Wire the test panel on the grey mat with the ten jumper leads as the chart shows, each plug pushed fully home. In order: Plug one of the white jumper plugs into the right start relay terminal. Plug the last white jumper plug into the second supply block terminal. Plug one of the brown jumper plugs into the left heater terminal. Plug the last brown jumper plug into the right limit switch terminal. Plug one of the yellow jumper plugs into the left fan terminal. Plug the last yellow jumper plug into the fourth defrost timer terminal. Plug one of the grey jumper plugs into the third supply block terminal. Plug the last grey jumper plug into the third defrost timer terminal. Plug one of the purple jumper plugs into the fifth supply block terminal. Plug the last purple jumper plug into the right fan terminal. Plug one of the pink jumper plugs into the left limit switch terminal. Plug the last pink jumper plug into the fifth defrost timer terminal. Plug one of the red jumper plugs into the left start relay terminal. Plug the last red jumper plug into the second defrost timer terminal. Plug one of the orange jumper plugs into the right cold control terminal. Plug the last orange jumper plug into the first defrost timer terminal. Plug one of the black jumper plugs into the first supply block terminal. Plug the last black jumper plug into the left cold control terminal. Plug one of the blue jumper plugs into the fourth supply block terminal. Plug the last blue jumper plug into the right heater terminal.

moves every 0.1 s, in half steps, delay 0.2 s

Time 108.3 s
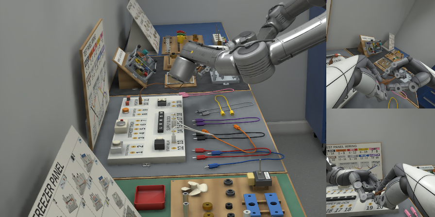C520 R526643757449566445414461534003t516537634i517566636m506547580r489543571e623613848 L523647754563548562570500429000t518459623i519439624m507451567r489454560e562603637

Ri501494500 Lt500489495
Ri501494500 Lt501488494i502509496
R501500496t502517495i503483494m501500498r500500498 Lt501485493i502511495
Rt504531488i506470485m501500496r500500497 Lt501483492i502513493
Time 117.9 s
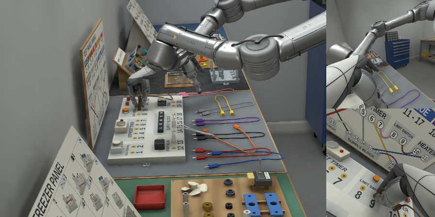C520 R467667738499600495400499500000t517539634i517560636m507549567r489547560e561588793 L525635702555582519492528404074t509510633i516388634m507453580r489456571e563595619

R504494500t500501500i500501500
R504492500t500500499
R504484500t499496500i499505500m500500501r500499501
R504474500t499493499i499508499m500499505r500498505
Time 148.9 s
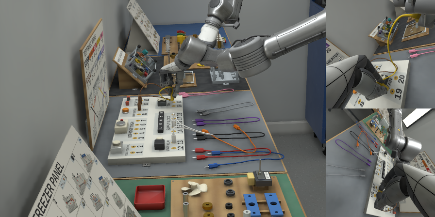C520 R530638766469594510471500404000t518541623i519562624m507549568r489546560e594537840 L499660744492600505570509429001t516463635i517440637m507451567r489453560e560601644

Rt500513494 L504510500t502480493i504523491
Rt500513494 L505508498t502480492
Rt500513494 L503506497t502479492
Rt499513494 L503506499t502480493
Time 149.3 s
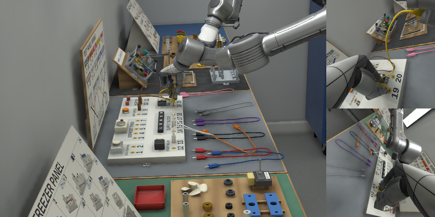C520 R530638766469595510471500404000t518541623i519562624m507549568r489546560e594537841 L500663745497600504570505429000t516463635i518440637m507452568r489453560e560599647

Rt499513494 L503506499t502480493
Rt499513494 Lt503477492i503525489
Rt499513494 Lt503473490i504529487
Rt499513494 Lt503470487i505533484
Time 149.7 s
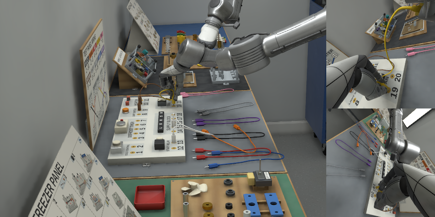C520 R530638766469594510471500404000t518541623i519562624m507549568r489546560e594537841 L500664745496600504570505429000t516462635i519440637m507452568r489453560e560600647

Rt499513494 Lt504466485i507536482
Rt499513494 L501504496503500499500t505461481i508540477
Rt499513494 L500508494505500498500t505461481i508541477
Rt499513494 L501514492508500497500t505461481
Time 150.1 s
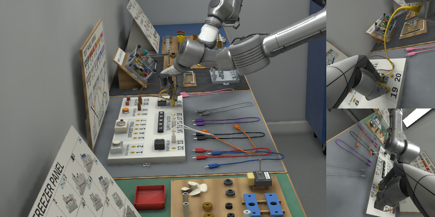C520 R530638766469594510471500404000t518541623i519562624m507549568r489546560e594537840 L500664745497600504570506429000t516462635i518441637m507452568r489453560e560600647

Rt499513494 L500516494t505460481
Rt499513494 L501516496t505461481
Rt499513494 L503518497t505461481
Rt499513494 L503520497t505461481
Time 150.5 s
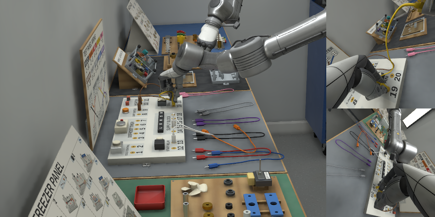C520 R530638766469594510471500404000t518541623i519562624m507549568r489546560e594537840 L499665745498600508570507429000t516462635i518441637m507452568r489453560e561602646

Rt499513494 Lt505461481
Rt499513494 Lt505461481
Rt499513494 Lt505461481
Rt499513494 Lt505461481
Rt499513494 Lt505461481
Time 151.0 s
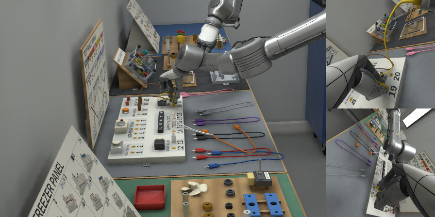C520 R530638766469594510471500404000t518541623i519562624m507549568r489546560e594537840 L499666745498600508570507429000t516462635i518441637m507452568r489453560e561603646

Rt499513494 Lt505461481
Rt499512495i502489495 L501510496t505462482i508540478
Rt499512495 L501502496t503474490i505526488m500501504r500502503
Rt499511495i502490495 L503498497t500494497i500503497m500501506r500503507
Rt499511495 Lt499506500i499488500m500502509r500500507
Rt499511495 L503496497t499507500i499489499r500502507
Rt499511495 L504492500t499507500i499490499m500500504r500501505
Rt499511495 L509488505t500503500i500497499m500499505
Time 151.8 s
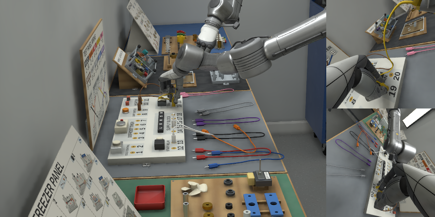C520 R530638766469595510471500404000t518541623i519562624m507549568r489546560e594537840 L499667745498600508570507429002t516464634i517438636m507453574r489455567e561603646

Rt499511495 L515480512i499500500m499499505
Rt499511496i502491496 L521468517t500499500i500501500m499499505
Rt499511496 L528452522m500499501e490476509
Rt499510495 L529442520500502500500i500501500m500500498
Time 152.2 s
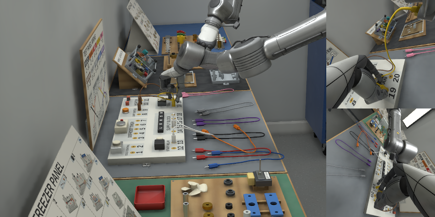C520 R530638766469594510471500404000t518541623i519562624m507549568r489546560e594537841 L501664746498600508570507429012t515470634i516429635m507453581r489456571e561602646

Rt499510495 L519444505503510499500
R502496494t499510495 L511450483508520497500
R503494482501498503500t499510496 L506446462514534492500
R504492463500494504500t499510496 L508442445515544489500
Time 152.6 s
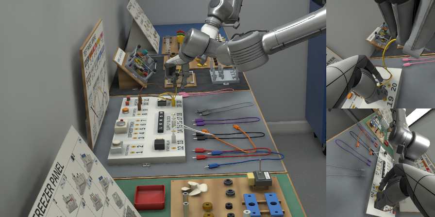C520 R530638766469594509471500404000t518541623i520562624m507549568r489546560e594537841 L506653750499600509568507427011t515469634i516430635m507453581r489456571e559596645

R507494443503488510500t499510496 L510438435515548489500
R509498426504478517500t499510495 L514436430516548487500
R511506410504470523500t499510495 L516440429515550482500
R512510397504466529500t499512495i501489495 L519444428514552480500
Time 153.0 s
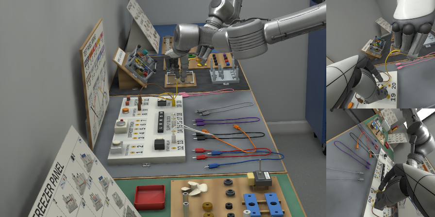C520 R530637759465593509476500403000t518541623i520562624m507549568r489546560e591538838 L508642740508598517544512411011t515469634i516430635m507453580r489456571e557583632

R509514392501464530500t499514494i501487494 L524452426512552479500
R507518391499464530500t500516493i502485492e446566458 L529460425510552478500
R504520394497466529500t500519491i504483490e450570457 L534476429508550479500
R502520405496468526500t500521490i504481489 L538494440507544481500
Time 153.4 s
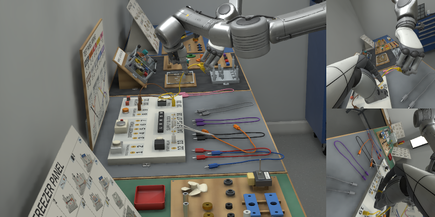C520 R531639738446584501500501400000t518541623i519562624m507549568r489546560e581549832 L513630725527594521511518402011t515469634i516430635m507453580r489456571e558582625

R498520428497474520500t500522489i504480488 L535514464504532484500
R495518453496482516500t500522489 L527524485500520489500
R497510480497490507500t501522489 L515516495498510493500
Rt500521489
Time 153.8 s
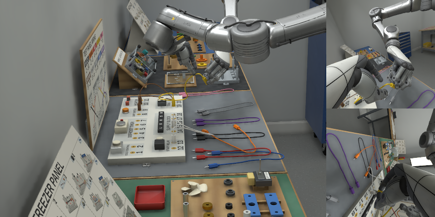C520 R530643717433573486522501402000t518541623i519562624m507549568r489546560e572563823 L520629713543589515484524404011t515469634i516430635m507453580r489456571e558585627

Rt499515493i502486492r500501499
R503498499497500501500t499510495i501491495m500500499
Rt499510495
Rt499510496
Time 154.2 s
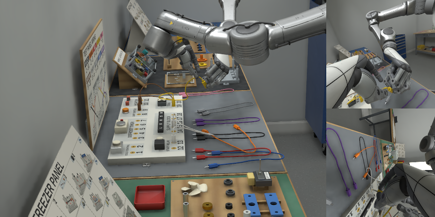C520 R530645715432571482526501403000t518541623i520562624m507549568r489546560e572567822 L522631712547587513480524405011t515469634i516430635m507453580r489456571e558587629

R503498499t499511496i501491496m500500501
Rt499511496 L504498500
Rt499511495r500500501 L511508500502500501500
Rt499511495 L519522501506502502500
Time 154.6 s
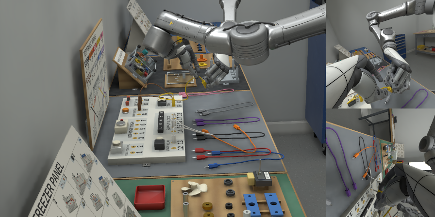C520 R530645715431570481526500403000t518541623i519562624m507549567r489547559e572568823 L522631712547587513481524405011t515469634i516430635m507453580r489456571e558587629

Rt499511495 L522530500506502502500
Rt499511495 L521532502
Rt499511495 L518528503
Rt499511495 L514518503
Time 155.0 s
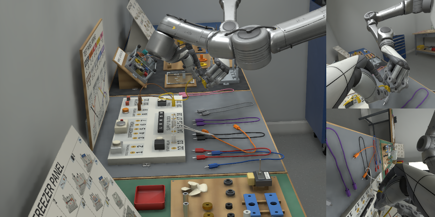C520 R530644714431570481526500403000t518541623i519562624m507549568r489547560e572568823 L525635713546588515479527406011t515469634i516430635m507453580r489456571e559590627

Rt499511495 L508508501
Rt499511495
R503498499502500501500t499511495
Rt499513494i502488494
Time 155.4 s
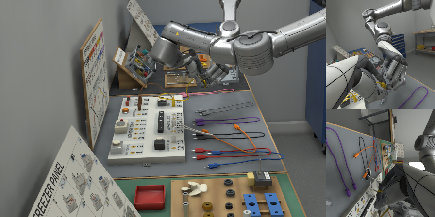C520 R530645715431570481526500403000t518541623i519562624m507549568r489547560e572568823 L527640714546587515479527406011t515469634i516431635m507453580r489456571e561593627

Rt500515493i503486493
Rt499513495i502489495
Rt499511496i501491496
Rt499510495
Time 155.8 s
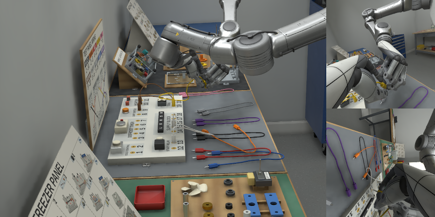C520 R530645715431570482526500403000t518541623i520562624m507549568r489547560e572568823 L527640713546587515479527406011t515469634i517431635m507453580r489456571e561593626

Rt499511495 L504500501i499499501
Rt499511495
Rt499511495i502490495
Rt499513494i502488494
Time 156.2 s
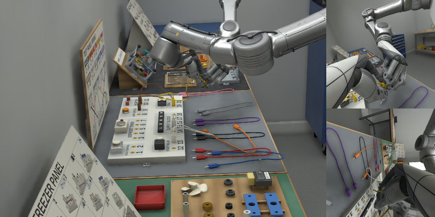C520 R530645715431570482526500403000t518541623i519562624m507549568r489547560e572567823 L527640714546587515479527406011t515469634i516431635m507453580r489456571e561593627

Rt499515493i502486493
Rt500518491i503484491
Rt500520490i504482489
Rt500522489i504481488 Li499497500
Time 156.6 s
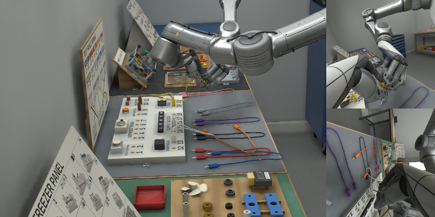C520 R530645715431570482526500403000t518541623i519561624m507549568r489547560e572568823 L527640714546587515479527406010t515469634i516431636m507453580r489456571e561593627

Rt500522489i504480488 Li499500500
Rt500522489 Lt501496500i501505500
Rt500522489 Lt501495500
Rt500522489 Li501506500
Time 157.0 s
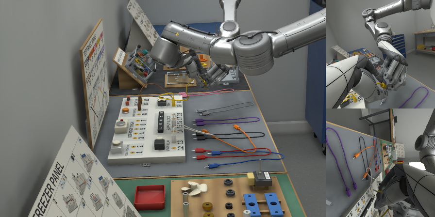C520 R530645715431570482526500403000t518541623i519561624m507549568r489547560e572568823 L527640714546587515479527406010t515469634i516432635m507453580r489456571e561593627

Rt500521489 Lt501496500i501506500
Rt500521489 Lt501496500i501507499
Rt500521489 Lt500501500i501508499
Rt500522489 Lt501492498i501510497r500500499
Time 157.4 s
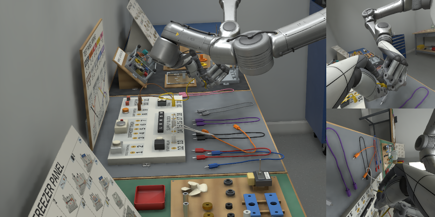C520 R530645714431570482526500403000t518541623i520561624m507549568r489547560e572568823 L527640714546587515479527406003t516464634i517437636m506453580r489456571e561593627

Rt500521489 Lt502478492i504523490m500500497r500500497
Rt500521489 Lt504465484i506534481
Rt500521489 Lt505463482i508536479m500500496r500500497
Rt500521489 Lt505463482i508536479m500500497r500500497
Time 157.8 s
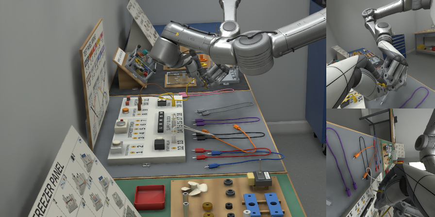C520 R530645714431570482526500403000t518541623i520562624m507549568r489547560e572568823 L527640714546587515479527406000t516463634i517440636m506453579r489456570e561593627

Rt500521489 Lt504464482m500500497r500500497
Rt500521489 Lt505464482m500500497r500500497
Rt500521489 Lt504464482m500500497r500499497
Rt500521489 Lt504464482m500500497r500499497
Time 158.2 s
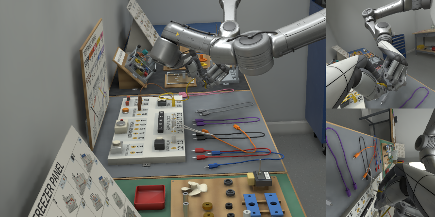C520 R530645714431570482526500403000t518541623i520562624m507549568r489547560e572568823 L527640714546587515479527406000t517462634i517440636m507453575r489456566e561593627

Rt500521489 Lt504464482m500500497r500499497
Rt500520490i503481489 Lt504464482m500500497
Rt500510496i501490495 Lt504464482m500500497r500499498
Rt500499500i501500500 Lt504464482m500499498
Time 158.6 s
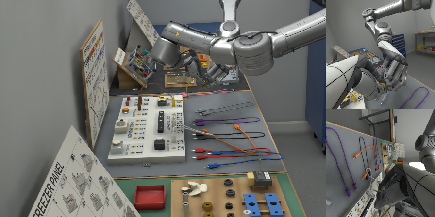C520 R530645714431570482526500403000t518541623i520562624m507549568r489547560e572568823 L527640714546587515479527406000t517461634i517440636m507452571r489455562e561593627

Ri500501500 Lt504464483i508537479m500499498r500499499
Rt500499500 Lt504464482
Rt500499500i500501500 Lt504464482
Rt500498500i500501500 Lt504464482
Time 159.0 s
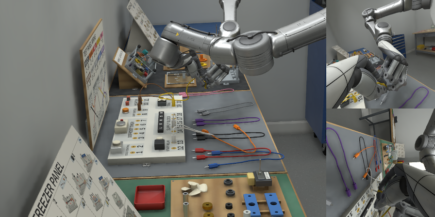C520 R530645714431570482526500403000t518540623i520563624m507549568r489547560e572567823 L527640714546587515479527406000t517461634i517440636m507451568r489454560e561593627

Rt499493499i500505499m500500501r500499501 Lt504464482
Rt498489499i498509499m500499506r500498505 Lt504464482
Rt498489499m500498508r500497507 Lt504464482
Rt499496500i499502500m499498508r500498507 Lt504464482
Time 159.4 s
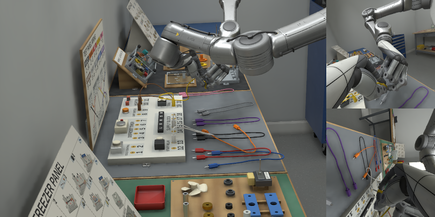C520 R530645715431570482526501403003t518538622i520566624m507549568r489547561e572567823 L527640714546587515479527406000t517461634i517440636m507451568r489454560e561593627

Rm499499506r500499505 Lt504464482
Rt500502500r500500503 Lt504464482
Rr500500502 Lt504464482
Rt500501500m500501501 Lt504464482
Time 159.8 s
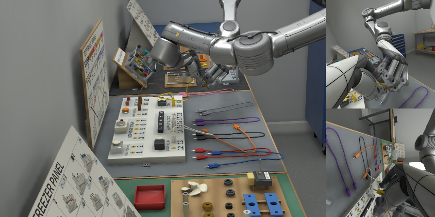C520 R530645715431570482526501403014t516529622i518571624m507546578r489544569e572567823 L527640714546587515479527406000t517461634i517440636m507451568r489454560e561593627

R506496500 Lt504464482
R513492501 L501494498t504464482
R526482506 L493484495499496502500t504464482e495484502
R541474509 L483472494500492506500t504464482
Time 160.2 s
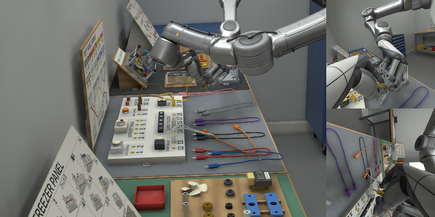C520 R530644715431570482526500403013t516530622i518571624m506547580r489544571e572567823 L527640714546587515479527406000t517461634i517440636m507451568r489454560e561593627

R542478514500498494500 L462466488498484512500t504464482
R525494518503498486500 L434470481494474517500t504464482
R503512520507496475500 L411482476490468520500t504464482
R487526518512494464500 L400496475490464522500t504464482e492472505
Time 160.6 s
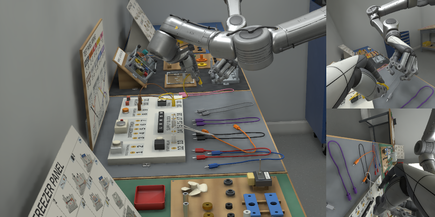C520 R538640717434572482527500404013t516530622i518571624m506547580r489544571e574563826 L520635712539590517486524404000t517461634i517440636m507451568r489454560e560589624

R475534516513494454500 L398508476488462521500t504464482e491474512
R471536515515494450500 L399516474486462520500t504464482e492482521
R469536514517494451500 L402526475483462521500t504464482e490490531
R467538513519492451500 L405536479483462521500t504464482e492496538
